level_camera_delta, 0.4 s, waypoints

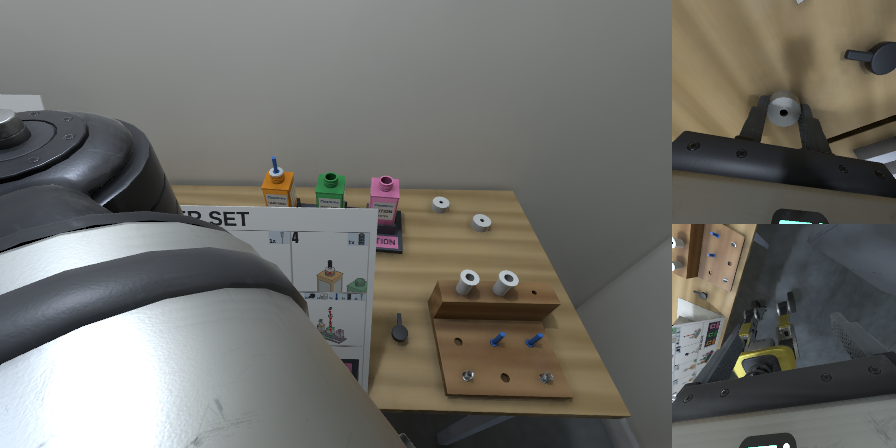R 291 131 -64, 0 100 0, 62 0 -78, 110. L -445 516 371, 0 100 0, -68 0 -74, 37. Base. Head 52 49. Camera 535, 0 75 66, 100 0 0

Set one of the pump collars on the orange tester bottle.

L522465508499494500490 B500500500 E499500
